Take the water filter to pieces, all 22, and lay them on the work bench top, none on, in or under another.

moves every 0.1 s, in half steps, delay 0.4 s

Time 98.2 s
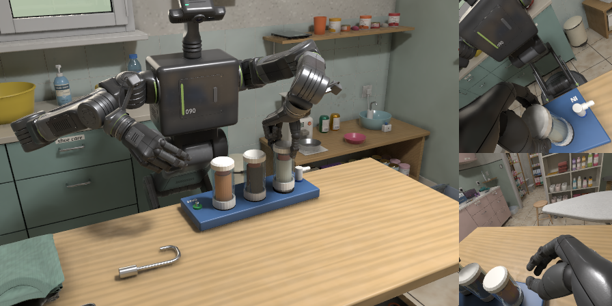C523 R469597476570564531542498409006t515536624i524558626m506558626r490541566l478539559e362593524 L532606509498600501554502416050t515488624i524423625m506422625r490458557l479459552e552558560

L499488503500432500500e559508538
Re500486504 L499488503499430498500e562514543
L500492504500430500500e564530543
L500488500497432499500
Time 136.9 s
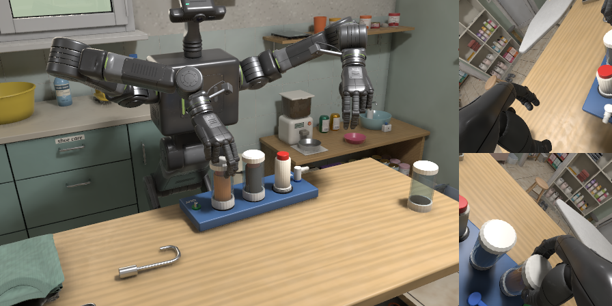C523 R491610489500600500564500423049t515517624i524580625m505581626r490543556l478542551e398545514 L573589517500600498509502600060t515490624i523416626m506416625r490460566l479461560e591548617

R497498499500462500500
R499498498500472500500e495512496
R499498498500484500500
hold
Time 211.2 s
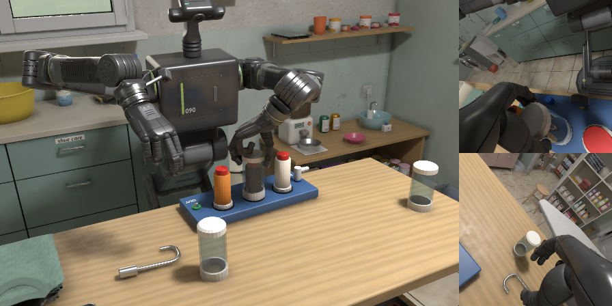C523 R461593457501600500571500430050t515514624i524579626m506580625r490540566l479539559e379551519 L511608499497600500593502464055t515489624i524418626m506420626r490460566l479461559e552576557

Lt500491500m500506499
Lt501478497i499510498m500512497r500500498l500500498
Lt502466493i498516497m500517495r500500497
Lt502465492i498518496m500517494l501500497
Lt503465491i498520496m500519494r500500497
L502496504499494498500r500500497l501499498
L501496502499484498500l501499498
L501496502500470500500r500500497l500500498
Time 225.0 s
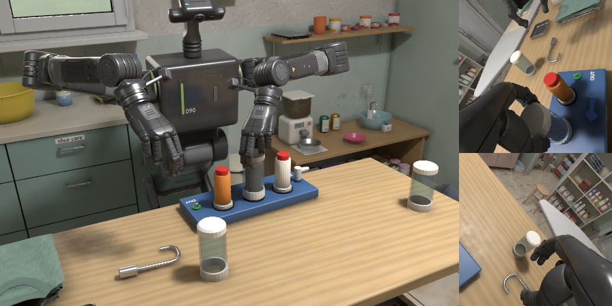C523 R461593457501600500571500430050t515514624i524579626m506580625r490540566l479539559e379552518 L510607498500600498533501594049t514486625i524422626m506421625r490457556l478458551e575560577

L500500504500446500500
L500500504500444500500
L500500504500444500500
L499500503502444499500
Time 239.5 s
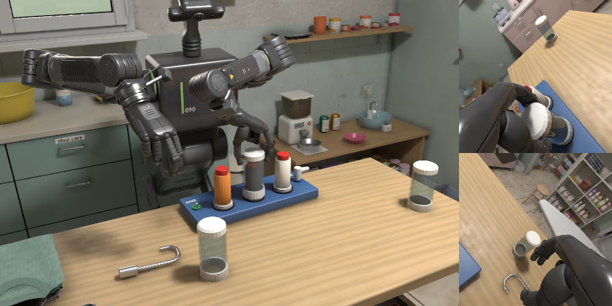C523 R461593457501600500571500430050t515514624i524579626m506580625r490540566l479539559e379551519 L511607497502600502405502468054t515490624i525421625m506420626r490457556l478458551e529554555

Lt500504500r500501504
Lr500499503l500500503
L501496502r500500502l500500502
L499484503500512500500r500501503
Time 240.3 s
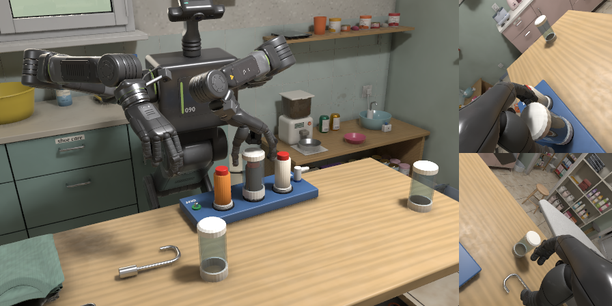C523 R461593457501600500571500430050t515514624i524579626m506580625r490540566l479539559e379551519 L511607497502600502405502469081t515501624i524405626m506406626r490458563l478460558e530554555

L502500504501590502500e568482529
L502498504498600501500
L502498504500602500500
L501496502500604500500
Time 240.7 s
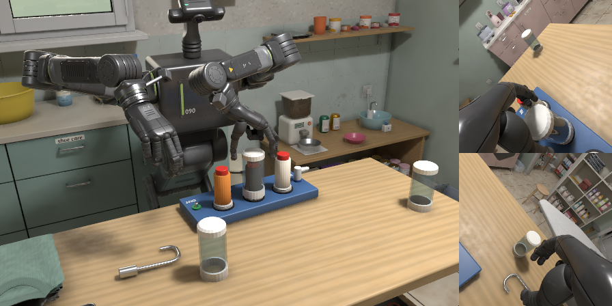C523 R461593457501600500572500430050t515514624i524579626m506580625r490540566l479539559e379551519 L510604497502600501400502493081t515501624i524405626m506406626r490460566l478461559e535552557

L502498504501602502500
L502496504499602503500
L502498504499602503500e578534542
L501498502498602501500
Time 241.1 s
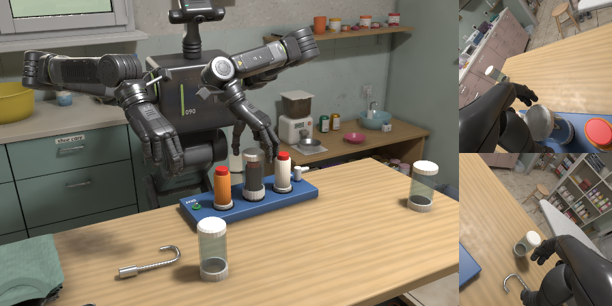C523 R462593457501600500571500430050t515514624i524579626m506580625r490540566l479539559e379552519 L510604497502600500417502556081t515501624i524405626m506406626r490460566l478461560e550549563

L499500503498602501500
L499500503501600502500
L502500499501598502500
L502498499501598502500
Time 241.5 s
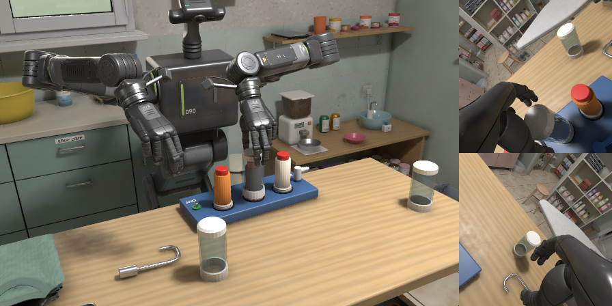C523 R462593457501600500571500430050t515514624i524579626m506580625r490540566l479539559e379552519 L510604498501600499475501597081t515501624i524405626m506406626r490460566l478461560e567554572

L503498501501598502500e494550481
L502498504499600503500
L504498503498602501500
L501498502498604501500
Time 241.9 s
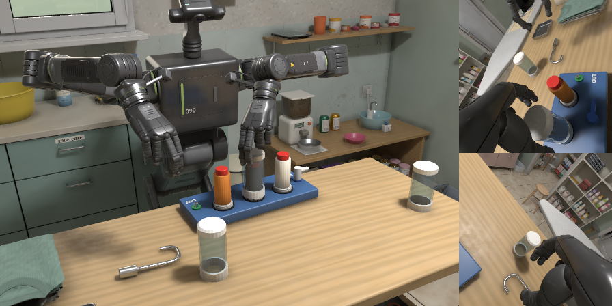C523 R462593457501600500571500430050t515514624i524579626m506580625r490540566l479539559e379551519 L509604499501600499543501590081t515501624i524405626m506406626r490460566l478461560e575564576

L501498502500604500500e420502441
L499500503500588500500
L499498503500568500500
L499510503500550500500
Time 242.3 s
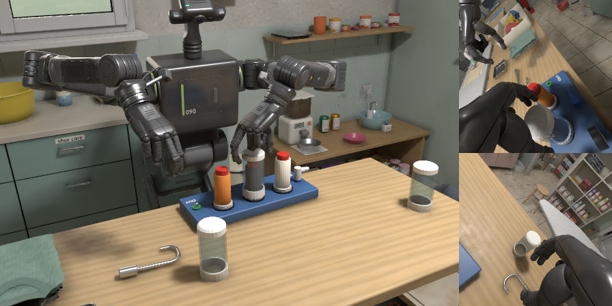C523 R462593457501600500571500430050t515514624i524579626m506580625r490540566l479539559e379552519 L511604499499600499591502542081t515501624i524405626m506406626r490460566l478461560e572574570

L501520502499540498500
L504520503499526498500
hold
hold
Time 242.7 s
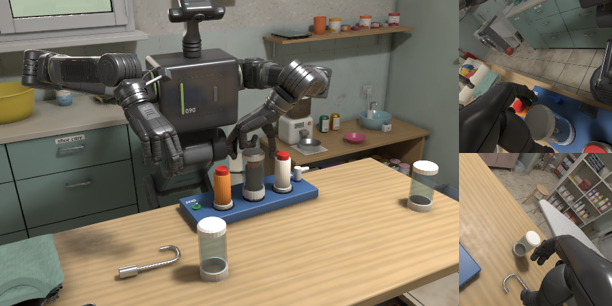C523 R461593457501600500571500430050t515514624i524579626m506580625r490540566l479539559e379551519 L511604498497600500598503482081t515501624i524405626m506406626r490460566l478461560e558574560

Lt500498500i500501500m500501500
Lt500495500i500504500m500504500
L499498503t500495500
Lt500495500i500504500m500505500
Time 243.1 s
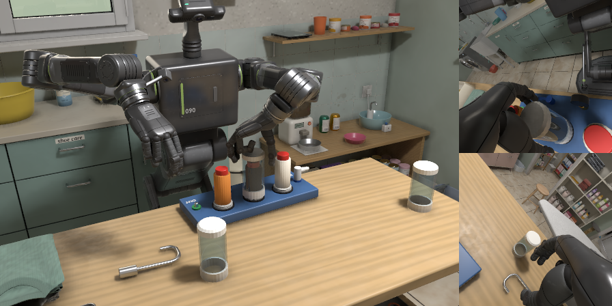C523 R461593457501600500571500430050t515514624i524579626m506580625r490540566l479539559e379551519 L511607498498600500593502463081t515501624i524405626m506406626r490460566l478461560e552575557

Lt500495500i500504500m500505500
Lt500495500i500504500m500505500
Lt500495500i500504500m500505500
Lt500496500i500504500m500505500
Lt500496500i500504500m500505500
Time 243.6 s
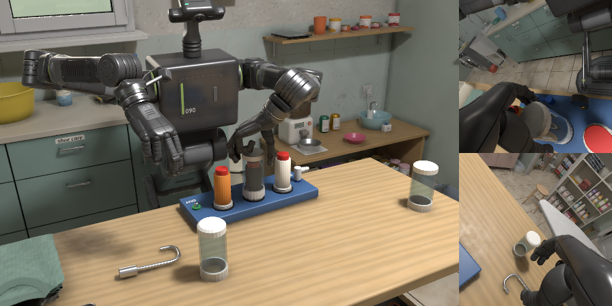C523 R461593457501600500572500430050t515514624i524579626m506580625r490540566l479539559e379551519 L511607498498600500593502463072t515496624i523409626m506410626r490460566l478461560e551575557

Lt500496500i500505500m500505500
Lt500496500i500505500m500506500
Lt500496500i500505500m500506500
Lt500501500i500501500m500501499
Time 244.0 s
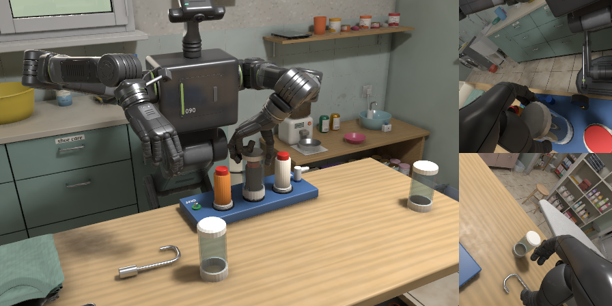C523 R461593457501600500571500430050t515514624i524579626m506580625r490540566l479539559e379551519 L511607498498600500593502463061t515491624i523414626m506416626r490460566l478461560e551575557

Lt500490499i500504499m500505498r500500499l501500499
Lt501476496i499510499m500511497r500500497l501500497
Lt503464491i499517497m500517495
Lm500517495r500500497
Lt503465491i499519497m500519495r500500497l500500498
L500496504500496500500l500500498
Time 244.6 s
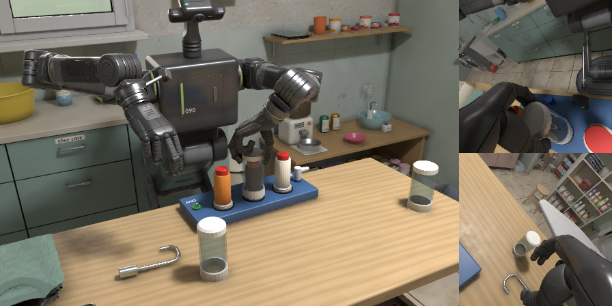C523 R461593457501600500571500430050t515514624i524579626m506580625r490540566l479539559e379551519 L511607498498600500593502463052t515487624i524420625m506421625r490460565l479461559e551575557

L500494504500486500500r500500497l500500498e515494508
L501494506500474500500i498518497r500500497l500499498
L501492506500460500500
L501492506498450501500t505465491r500499497l500499498
L501492506498444501500
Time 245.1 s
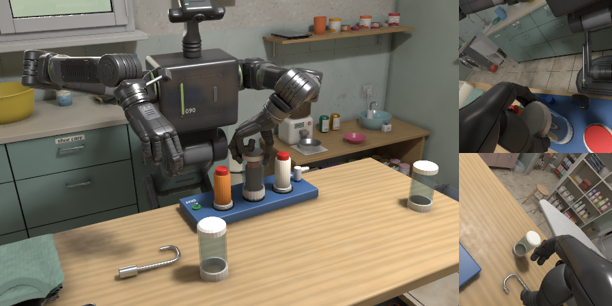C523 R461593457501600500572500430050t515514624i524579626m506580625r490540566l479539559e379551519 L511607498498600500593502464050t515486624i524421625m506422625r490460561l479460555e552575557

L500492504498444501500
L498494505500444500500r499499499l500499498e542490532
L498494505500444500500
L498494505500444500500t506464490r499499499
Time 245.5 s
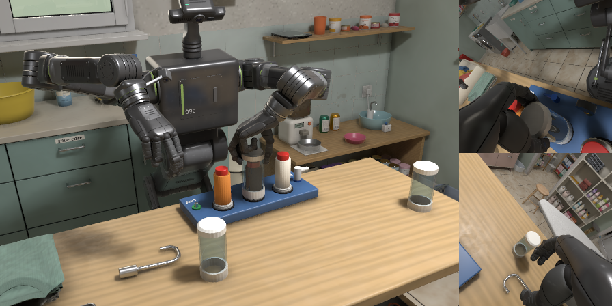C523 R462593457501600500571500430050t515514624i524579626m506580625r490540566l479539559e379551519 L511607498498600500599501488050t514486624i524421625m506422625r490460558l479459553e560575561

L498494505499444503500
L498492505498444501500
L498492505500446500500e521470525
L498492505500446500500
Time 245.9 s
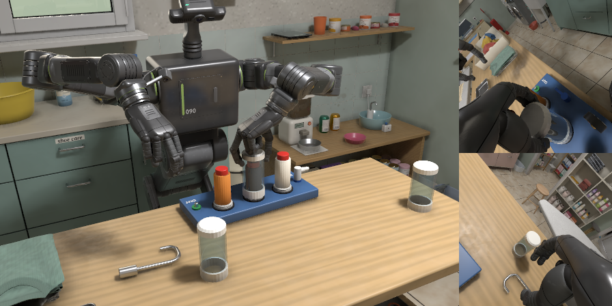C523 R462593457501600500572500430050t515514624i524579626m506580625r490540566l479539559e379551519 L511607499499600499596501527050t514486624i524421625m506422625r490458557l478458551e569574568

L498492505500444500500
L498492505498444501500t507464491r500499500
L498492505498444501500
L498492505500444500500
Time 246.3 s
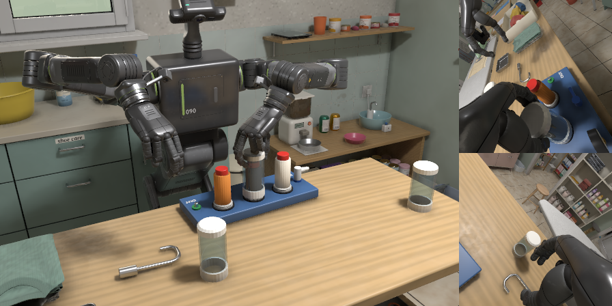C523 R462593457501600500572500430050t515514624i524579626m506580625r490540566l479539559e379552519 L510607499499600499579501561049t514486624i524421625m506422625r490458556l478458551e575571573

L496492505500444500500e484458500
L496492505499444498500
L496492505499446498500
L496492505500444500500
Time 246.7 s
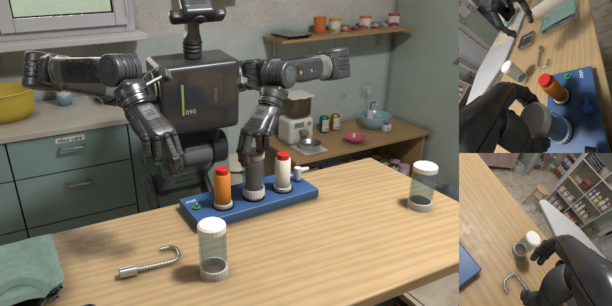C523 R462593457501600500571500430050t515514624i524579626m506580625r490540566l479539559e379552519 L510607498500600498551502586049t515486624i524421625m506421626r490457556l478458551e576564577

L494492506500444500500
L493492504500444500500e462470480
L493492504499446498500
L495492503499446498500
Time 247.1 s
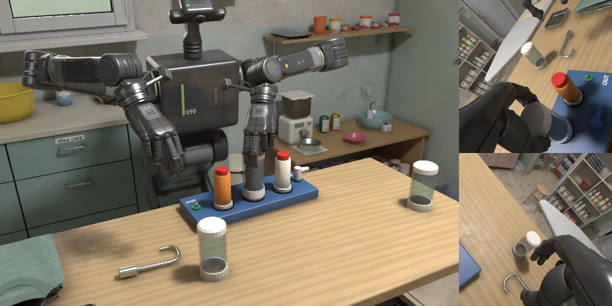C523 R462593457501600500572500430050t515514624i524579626m506580625r490540566l479539559e379552519 L510607498501600499515501599049t516485625i524421625m506421626r490457556l478458551e573557576

L495492503500444500500
L494492501500444500500
L494492501500446500500e450482475
L494492501500446500500
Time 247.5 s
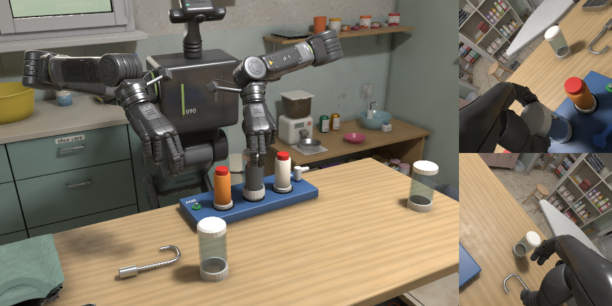C523 R462593457501600500572500430050t515514624i524579626m506580625r490540566l479539559e379551519 L510607498501600499477501597049t515485625i524421625m506421626r490457556l478458551e567551573

L494492501497444499500
L493492499497444499500
L493492499500444500500
L493492499500446500500e446500477
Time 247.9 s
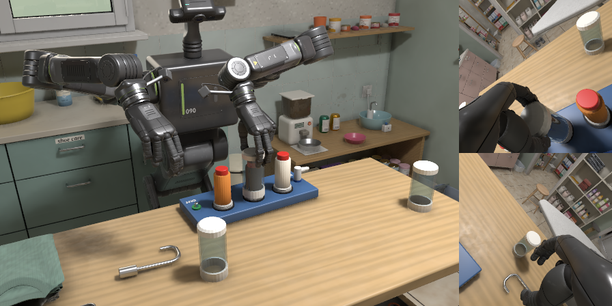C523 R462593457501600500572500430050t515514624i524579626m506580625r490540566l479539559e379551519 L510607498502600500442501581049t515485625i524421625m506421626r490457556l478458551e558548568

L493490499500444500500t507465490i497518496
L495490498498444501500e458526473
L496490500498446501500
L498490501500446500500
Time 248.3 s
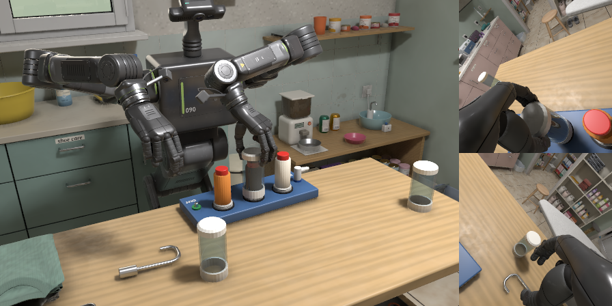C523 R462593457501600500571500430050t515514624i524579626m506580625r490540566l479539559e379551519 L510607497502600500416502554049t515485625i524421625m506421626r490457556l478458551e549548563

L498490501499444498500
L500490500499444498500
L500490500498448501500e451500490
L502496504500458500500t500465490m500517495e457490496
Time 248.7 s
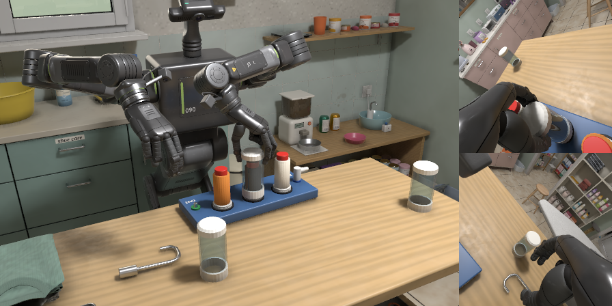C523 R461593457501600500571500430050t515514624i524579626m506580625r490540566l479539559e379551519 L509607497501600501402501518050t517485625i523420625m506421626r490457556l478458551e541552558

Re501504497 L502494504500472500500
L502492504500486500500t498465490i499519497e481494499
Re501510497
Lt498465490
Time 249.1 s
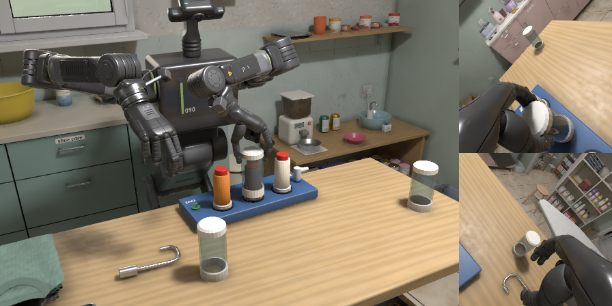C523 R461593457501600500571499430050t515514624i524579626m506580625r490540566l479539559e379551519 L509606496501600502402502481049t521486625i523420625m506423625r490457556l478458551e532554555

hold
hold
hold
L501496506
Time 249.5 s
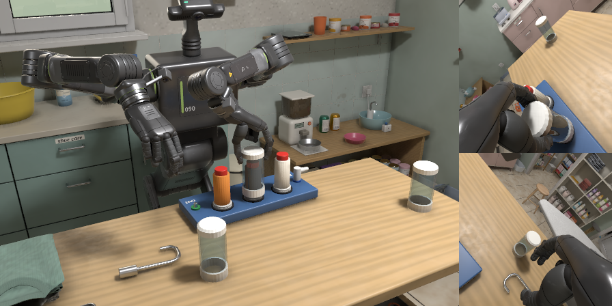C523 R462593457501600500572499430050t515514624i524579626m506580625r490540566l479539559e379551519 L510605496501600502405502468049t519486625i523420625m506422625r490457556l478458551e528552555

L501498506t500465490i498518497e496494502
hold
hold
hold
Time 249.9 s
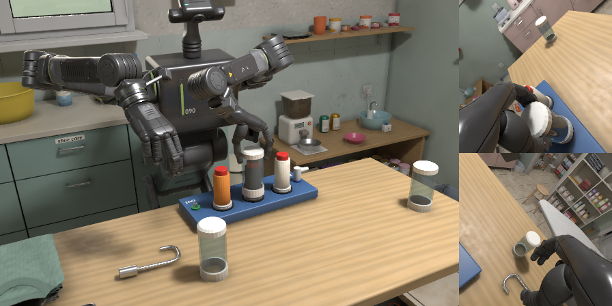C523 R462593457501600500572500430050t515514624i524579626m506580625r490540566l479539559e379552519 L510605496501600502405502468049t517486625i524421625m506422625r490457556l478458551e528553555

hold
L502490504
L500484504
L500480504498502501500
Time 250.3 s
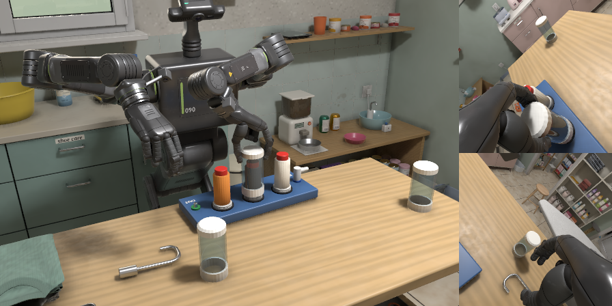C523 R461593457501600500571500430050t515514624i524579626m506580625r490540566l479539559e379551519 L510606497501600502405502468050t516486624i523421625m506422625r490457556l478458551e528552555

L500478504500504500500
L500480504500510500500
L499482503500514500500
L502480504500518500500
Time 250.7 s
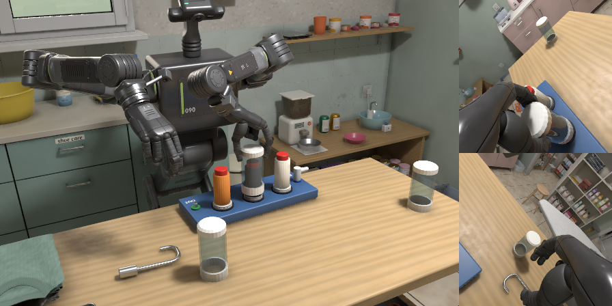C523 R462593457501600500571500430050t515514624i524579626m506580625r490540566l479539559e379551519 L510604497501600502405502468050t516486624i523421625m506422625r490457556l478458551e528552555

L502478504500520500500
L500476504498522501500e515494506
L499476503498524501500t500464490
L502474504500524500500e516496505
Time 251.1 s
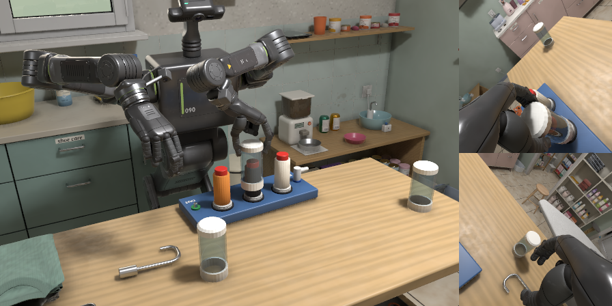C523 R461593457501600500571500430050t515514624i524579626m506580625r490540566l479539559e379551519 L509601497501600502403502475050t516486624i523421625m506422625r490457556l478458551e529550556

L504470503500524500500
L502474504500524500500
L502478504500524500500
L499478503500522500500t504465491
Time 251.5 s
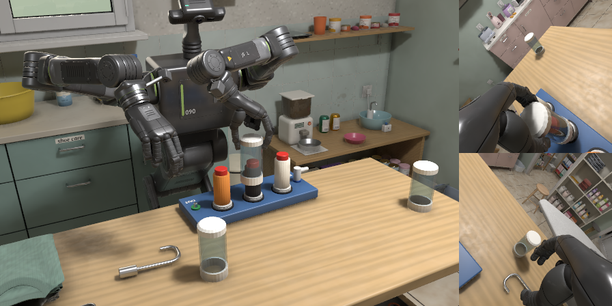C523 R462593457501600500571500430050t515514624i524579626m506580625r490540566l479539559e379552518 L509596497501600501400501491049t515486624i523421625m506422626r490457556l478458551e532548558

L502476504500522500500
L502474504498524501500
L503474505498524501500
L502474504500524500500
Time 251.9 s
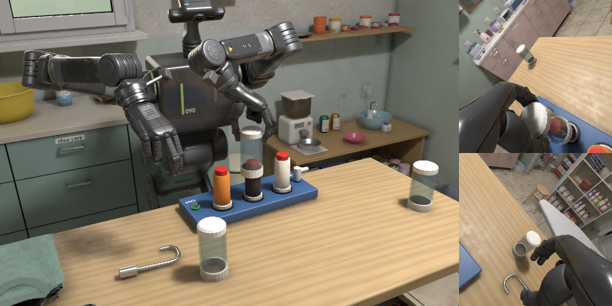C523 R461593457501600500571500430050t515514624i524579626m506580625r490540566l479539559e379552518 L509592497502600501400501508049t513486624i523421625m506421626r490457556l478458551e535545560

L501474502500524500500
L499472503500524500500e507476517
L498472505500524500500
L500474504500522500500t505465490
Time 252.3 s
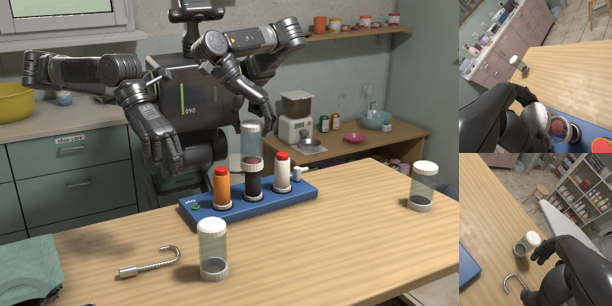C523 R462593457501600500571500430050t515514624i524579626m506580625r490540566l479539559e379552518 L509587497502600501403501524050t514486624i523421625m506422626r490457556l478458551e539542562

L502478504498522501500
L501478502498522501500
L501478502500522500500
L502480504500518500500
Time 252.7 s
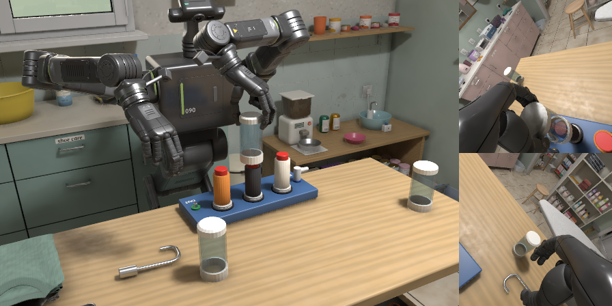C523 R461593457501600500572500430050t515514624i524579626m506580625r490540566l479539559e379551519 L509582498502600501408501540050t514486624i523421625m506422626r490457556l478458551e541538566

L504482503500516500500
L519486497498516501500
L535492490500516500500
L553496485500520500500e535506515
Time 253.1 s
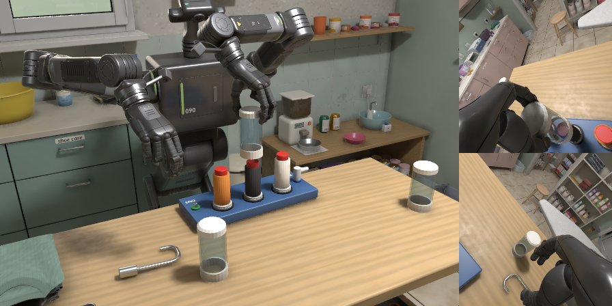C523 R462593457501600500571500430050t515514624i524579626m506580625r490540566l479539559e379551518 L509579497502600500416501553050t516486624i523421625m506422626r490457556l478458551e544537568

L565496481500524500500
L575496475498528501500
L582498471498532501500
L587506471498530501500
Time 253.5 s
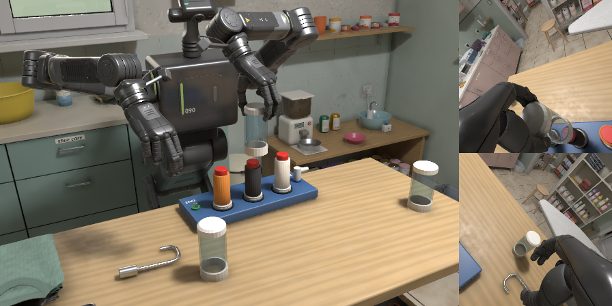C523 R461593457501600500571500430050t515514624i524579626m506580625r490540566l479539559e379551518 L513577496502600500422501563050t516486624i523421625m506422626r490457556l478458551e548537570

R502498504 L589512475500526500500
R508500511500502500500 L589520479500518500500
R519500522500506500500 L587526484497512499500
R531498536500510500500 L584532486497508499500
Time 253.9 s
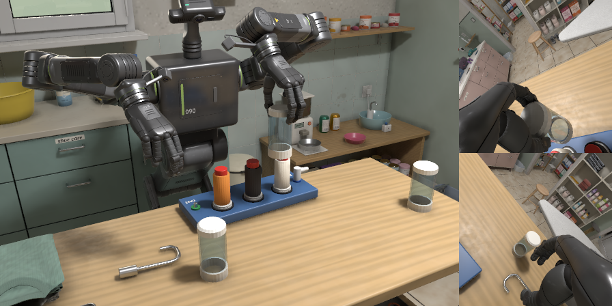C523 R462593457501600500571500430050t515514624i524579626m506580625r490540566l479539559e379552518 L528577490501600500437501577049t516486624i523421625m506422626r490457556l478458551e559540574

R538498545498512501500 L583536489500506500500t502465491
R551500556498514501500 L583538489500506500500
R559500563500516500500e534464500 L585540488498508501500
R565498569500520500500 L586538490498508501500
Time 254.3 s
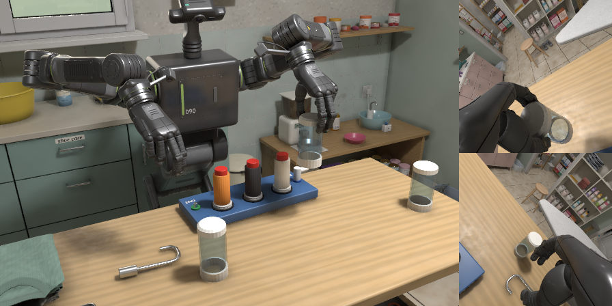C523 R464593459501600500570500428050t515514624i524579626m506580625r490540566l479539559e380551519 L546582486502600499447501584049t516486624i523421625m506422626r490457556l478458551e568547577

R566498571500520500500 L587534493500506500500
R563504570501520502500 L586534494499506498500
R559506563500520500500 L583532494499508498500
R548514551500518500500e556472502 L580536493497508499500
